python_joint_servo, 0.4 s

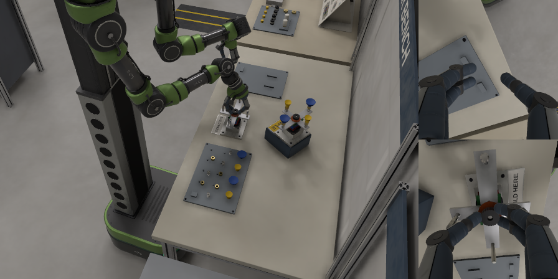R joints -58 12 81 -33 -71 -120, 391 174 119, -1 0 -100, -100 -5 1, 19, tips 0 -17 145, 12 17 146, -12 20 146. L joints 46 -9 104 -40 -105 -81, 246 489 120, 0 0 -100, -89 46 0, 36, tips 0 27 145, 12 -26 147, -12 -26 146. Torso joints 841. Base. Camera 709 -1020 1374, -22 61 -76, 94 35 1
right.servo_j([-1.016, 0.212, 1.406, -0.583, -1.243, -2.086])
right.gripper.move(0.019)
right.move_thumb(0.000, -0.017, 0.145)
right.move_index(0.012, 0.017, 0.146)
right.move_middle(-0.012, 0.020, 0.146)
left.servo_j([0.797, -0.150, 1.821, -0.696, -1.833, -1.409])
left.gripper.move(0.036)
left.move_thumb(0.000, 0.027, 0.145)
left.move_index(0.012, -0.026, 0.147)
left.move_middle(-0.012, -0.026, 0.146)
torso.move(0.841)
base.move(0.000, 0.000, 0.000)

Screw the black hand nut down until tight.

right.servo_j([-1.035, 0.386, 1.157, -0.667, -1.752, -1.308])
right.gripper.move(0.003)
right.move_thumb(0.000, -0.006, 0.141)
right.move_index(0.012, 0.007, 0.143)
right.move_middle(-0.012, 0.009, 0.143)
left.servo_j([0.795, -0.150, 1.821, -0.696, -1.834, -1.408])
